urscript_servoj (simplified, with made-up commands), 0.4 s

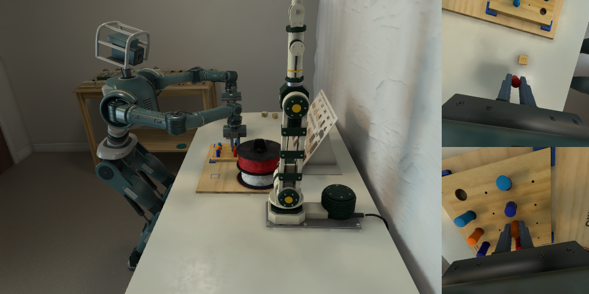R joints 85 24 -88 68 -94 89 -46, 568 -143 48, 0 -1 -100, 100 1 0, 17. L joints 87 40 -81 84 -79 83 -46, 532 149 123, 1 -34 -94, -100 0 -1, 16. Torso joints 297. Base. Camera 692 -1630 786, -12 89 -44, 99 10 -6
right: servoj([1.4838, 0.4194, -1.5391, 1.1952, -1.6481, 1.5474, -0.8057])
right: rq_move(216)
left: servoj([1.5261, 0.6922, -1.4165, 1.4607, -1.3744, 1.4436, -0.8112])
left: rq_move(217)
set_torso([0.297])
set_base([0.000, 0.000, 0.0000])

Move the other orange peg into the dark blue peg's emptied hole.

right: servoj([1.5366, 0.4235, -1.5169, 1.2084, -1.6190, 1.6061, -0.7981])
right: rq_move(255)
left: rq_move(254)
set_base([0.000, 0.000, -0.0005])
